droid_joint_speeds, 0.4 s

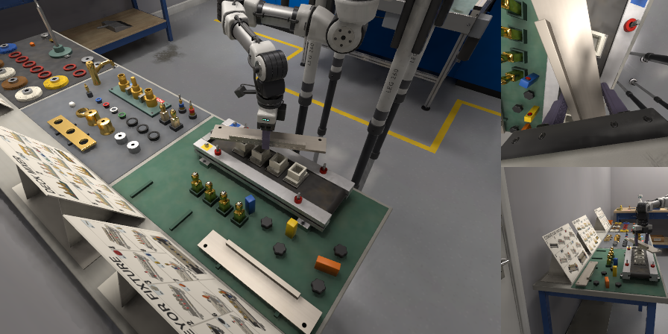R joints 75 94 -90 136 93 -87 124, 573 -40 146, 0 0 -100, -89 -45 0, 59. Torso joints 680. Base. Camera 1120 324 715, -54 -42 -73, -61 79 0

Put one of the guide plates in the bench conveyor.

[0.02, 0.03, -0.03, 0.17, -0.02, 0.04, 0.83, 0.55, 0.004, 0.000, 0.000, 0.000]
